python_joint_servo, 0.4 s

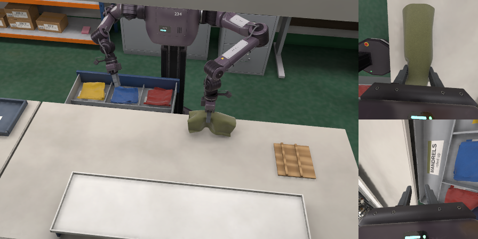R joints -54 30 41 142 -67 -22 -14, 295 -278 896, 47 28 -83, -87 -2 -50, 35. L joints 99 47 -113 99 -70 0 53, 498 238 908, 7 0 -100, 100 2 7, 50. Torso joints 749. Base. Camera 1713 162 2130, -69 -4 -72, -9 100 3
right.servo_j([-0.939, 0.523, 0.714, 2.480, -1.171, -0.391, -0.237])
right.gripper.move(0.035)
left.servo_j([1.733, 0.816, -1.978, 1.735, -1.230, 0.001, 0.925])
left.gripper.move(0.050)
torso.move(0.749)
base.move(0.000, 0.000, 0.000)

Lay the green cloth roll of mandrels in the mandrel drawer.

right.servo_j([-0.941, 0.521, 0.714, 2.483, -1.170, -0.392, -0.239])
left.servo_j([1.737, 0.820, -1.976, 1.742, -1.233, -0.001, 0.928])
left.gripper.move(0.041)
base.move(0.001, -0.092, -0.001)
